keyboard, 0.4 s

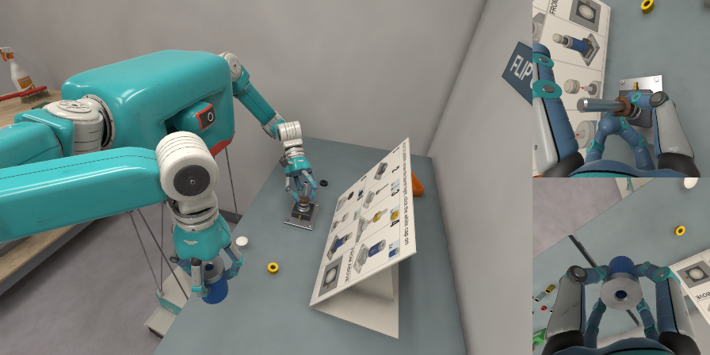R -97 401 284, 1 100 0, 100 -1 -8, 44, tips 0 -28 123, 28 0 123, 0 29 122, -29 0 123. L 116 550 657, 19 68 -71, -96 -2 -28, 23, tips 0 20 123, 98 0 106, 0 -16 124, 17 0 79. Base. Camera 1481, 0 58 81, 100 0 0

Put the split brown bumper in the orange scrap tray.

R> x15 ring 0 0 -1 L> r37 x15
